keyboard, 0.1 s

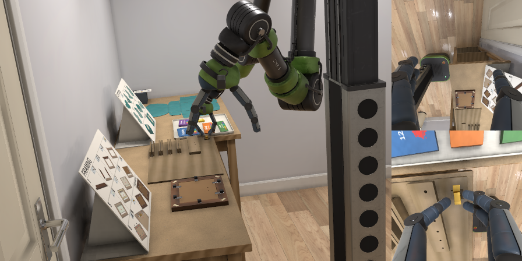R -23 658 2218, -1 100 0, 100 1 7, 20, tips 0 -19 145, 12 18 146, -12 18 146. L 29 310 1073, -2 100 -2, -100 -2 8, 126, tips 0 75 145, 12 -74 147, -12 -74 147. Base. Camera 1502, -3 28 96, 99 11 0

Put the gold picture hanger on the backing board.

R> a1 f2 x1
